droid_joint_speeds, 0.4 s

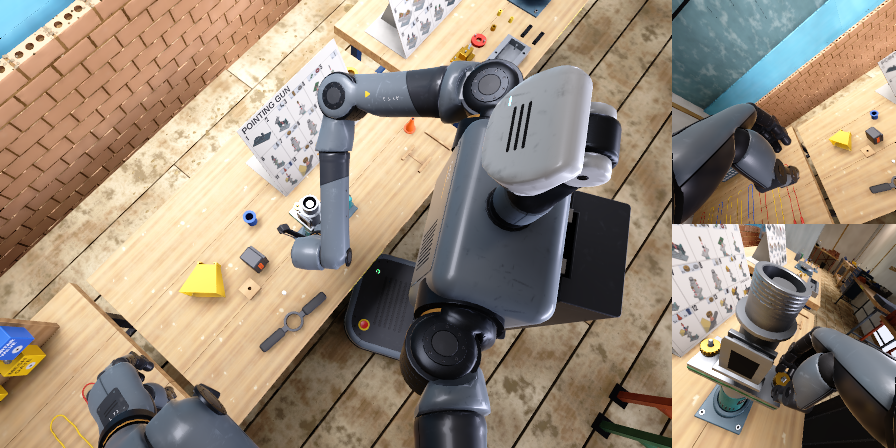R joints 67 17 -107 99 77 -95 -137, 347 -52 187, 15 -8 -98, -45 -89 0, 16, tips 17 30 123, 25 63 124, 6 62 124, -13 40 59. L joints 83 124 -66 128 115 -59 6, 471 369 659, 0 0 -100, -94 34 0, 32, tips 17 -23 124, 26 -71 125, 6 -71 124, -13 -40 66. Torso joints 880. Base. Camera 229 252 1302, 8 -28 -96, -96 -28 0

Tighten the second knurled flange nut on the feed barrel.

[-0.13, 0.06, 0.25, -0.19, 0.26, 0.02, 0.37, 0.82, -0.003, -0.028, 0.008, 0.000, 0.014, 0.005, 0.000, 0.010, 0.002, 0.000, 0.001, 0.002, 0.00, 0.00, 0.00, -0.01, 0.01, 0.00, -0.01, 0.67, 0.000, 0.000, 0.000, 0.000, 0.000, 0.000, 0.000, 0.000, 0.000, 0.000, 0.000, 0.000, 0.000, 0.000, 0.000, 0.000]
